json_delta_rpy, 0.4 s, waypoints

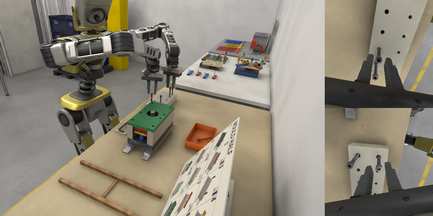R 306 146 963, 0 0 -100, -93 -37 0, 25. L 353 284 963, 0 0 -100, -100 -3 0, 23. Base. Camera 832 -778 1436, -39 79 -47, 88 47 6

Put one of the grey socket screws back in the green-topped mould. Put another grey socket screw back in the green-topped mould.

{"right": {"position": {"x": 0.0, "y": 0.0, "z": -3.0}, "rotation": {"roll": 0.1, "pitch": -0.1, "yaw": 0.0}}, "left": {"position": {"x": 0.0, "y": -0.2, "z": -3.4}, "rotation": {"roll": 0.1, "pitch": 0.0, "yaw": 0.4}}, "base": {"forward": -0.1, "left": 0.0, "turn_left": 0.0}}
